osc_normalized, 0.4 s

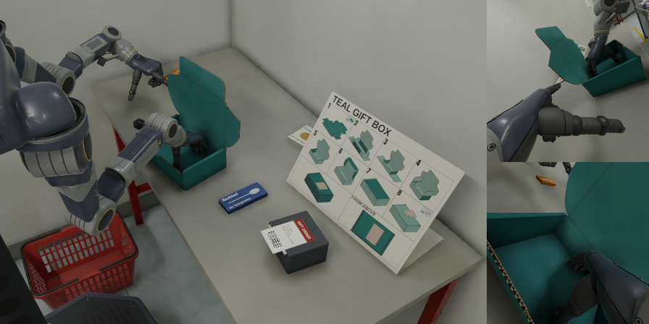R 496 74 816, 3 0 -100, 89 45 2, 90, tips 14 -8 124, 21 98 125, 3 96 125, -13 100 122, -28 100 105. L 566 356 890, 15 -31 -94, -40 85 -34, 73, tips 90 4 98, 26 -140 101, 6 -27 86, -8 -24 84, -18 -27 82. Base. Camera -60 -914 1774, 47 59 -66, 78 -62 0

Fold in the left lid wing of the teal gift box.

[0.000, 0.000, 0.000, 0.000, 0.000, 0.000, -0.84, 0.000, 0.000, 0.000, 0.000, 0.000, 0.000, 0.000, 0.000, 0.000, 0.000, 0.000, 0.000, 0.000, 0.000, 0.000, -0.013, -0.097, 0.009, 0.000, 0.000, 0.000, -0.38, 0.087, -0.045, -0.095, 0.000, 0.000, 0.000, -0.001, -0.016, -0.042, -0.006, -0.016, -0.040, -0.007, -0.003, -0.039, 0.000, 0.000, 0.000]
